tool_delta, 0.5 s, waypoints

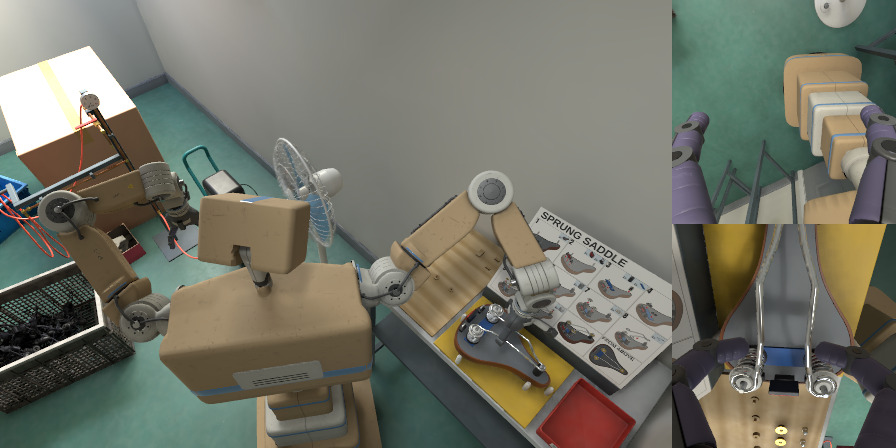R 403 1059 464, 3 100 3, -76 4 -65, 52, tips 0 -36 133, 0 32 132. L -481 939 723, 0 100 0, 99 0 13, 126, tips 0 75 146, 0 -74 147. Base. Camera 1203, -5 77 63, 100 7 0

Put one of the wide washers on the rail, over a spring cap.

R401500498499500518491t500508497i500498498 L500499500500500500500 B500500500
